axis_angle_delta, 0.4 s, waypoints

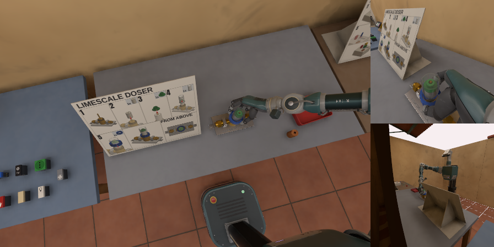R 512 -20 72, -23 50 -83, 90 43 0, 50, tips 15 15 124, 24 79 126, 6 80 125, -10 43 56, -22 42 51. Base. Camera 329 243 832, 27 -6 -96, -25 -97 -1

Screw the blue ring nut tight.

position: -0.1 0.1 0.0; rotation: -0.02 0.00 -1.00 17.5; gripper: 3.5; thumb: 0.5 3.3 -0.9; index: -0.2 -1.5 -0.2; middle: 0.0 -1.4 -0.3; ring: 0.0 0.0 0.0; little: 0.1 -0.1 0.1
base: 0.0 0.0 0.0
